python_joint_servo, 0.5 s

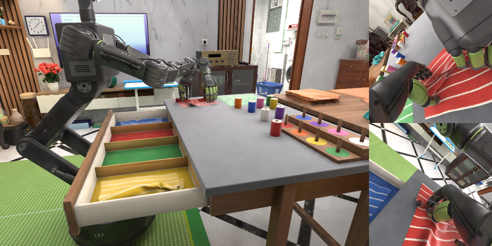R joints 66 9 -76 76 88 -63 -40, 450 109 764, -1 0 -100, -15 99 0, 0, tips 15 42 122, 21 57 125, 4 57 124, -12 53 122, -28 55 109. L joints 59 19 -42 54 78 -80 -64, 593 127 755, 0 -1 -100, -15 99 -1, 60, tips 15 -9 124, 21 -84 125, 4 -84 125, -13 -85 122, -27 -87 109. Torso joints 311. Base. Camera 413 -1085 1041, 3 94 -33, 100 -5 -2
right.servo_j([1.159, 0.149, -1.330, 1.322, 1.531, -1.108, -0.690])
right.gripper.move(0.000)
right.move_thumb(0.015, 0.042, 0.122)
right.move_index(0.021, 0.057, 0.125)
right.move_middle(0.004, 0.057, 0.124)
right.move_ring(-0.012, 0.053, 0.122)
right.move_little(-0.028, 0.055, 0.109)
left.servo_j([1.023, 0.339, -0.734, 0.937, 1.364, -1.394, -1.115])
left.gripper.move(0.060)
left.move_thumb(0.015, -0.009, 0.124)
left.move_index(0.021, -0.084, 0.125)
left.move_middle(0.004, -0.084, 0.125)
left.move_ring(-0.013, -0.085, 0.122)
left.move_little(-0.027, -0.087, 0.109)
torso.move(0.311)
base.move(0.000, 0.000, 0.000)

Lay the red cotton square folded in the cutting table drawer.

right.servo_j([1.159, 0.148, -1.329, 1.318, 1.532, -1.109, -0.693])
right.move_thumb(0.016, 0.047, 0.120)
right.move_index(0.021, 0.052, 0.123)
right.move_middle(0.004, 0.055, 0.124)
right.move_little(-0.028, 0.055, 0.110)
left.servo_j([1.022, 0.330, -0.736, 0.924, 1.359, -1.388, -1.119])
left.gripper.move(0.070)
left.move_thumb(0.015, -0.003, 0.124)
left.move_index(0.021, -0.090, 0.125)
left.move_middle(0.004, -0.092, 0.125)
left.move_ring(-0.013, -0.091, 0.122)
left.move_little(-0.027, -0.091, 0.108)
